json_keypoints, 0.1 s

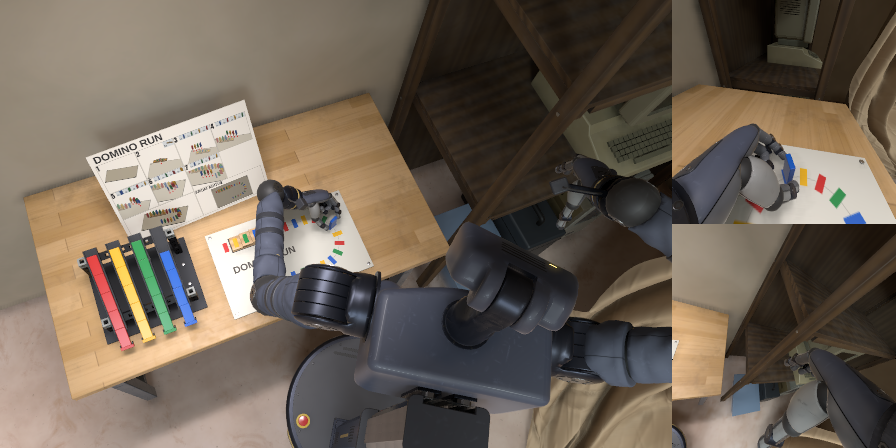R 350 -176 586, 0 0 -100, 100 0 0, 96, tips 15 -12 123, 21 106 124, 4 106 125, -13 107 122, -28 104 102. L 441 243 30, -33 -56 -76, -85 52 -1, 20, tips 15 -22 124, 15 -71 125, 7 -44 67, -10 -41 59, -22 -41 53. Base. Camera -185 245 1470, 39 -1 -92, 19 -98 9
{"right": {"points": [349.7, -175.6, 706.2, 291.7, -175.5, 586.2, 407.7, -175.6, 586.2], "thumb": [15.0, -12.1, 123.1], "index": [21.1, 105.7, 124.2], "middle": [3.9, 106.3, 125.3], "ring": [-12.5, 106.7, 121.6], "little": [-28.2, 104.4, 102.2]}, "left": {"points": [480.7, 310.2, 120.9, 423.5, 253.0, 29.9, 457.8, 232.2, 30.3], "thumb": [15.5, -22.4, 124.1], "index": [15.5, -71.3, 125.2], "middle": [6.7, -43.7, 67.3], "ring": [-9.7, -41.3, 58.9], "little": [-21.9, -40.5, 53.3]}, "base": [0.0, 0.0, 0.000]}

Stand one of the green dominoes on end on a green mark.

{"right": {"points": [349.9, -175.4, 706.1, 291.9, -175.4, 586.1, 407.9, -175.4, 586.1], "thumb": [14.9, -12.0, 123.1]}, "left": {"points": [480.8, 310.3, 120.9, 422.5, 253.8, 30.0, 459.0, 231.6, 30.4], "thumb": [15.5, -20.3, 124.1], "index": [15.4, -72.8, 125.2], "middle": [6.7, -43.7, 73.3], "ring": [-9.8, -40.7, 63.9], "little": [-21.9, -39.5, 56.3]}}
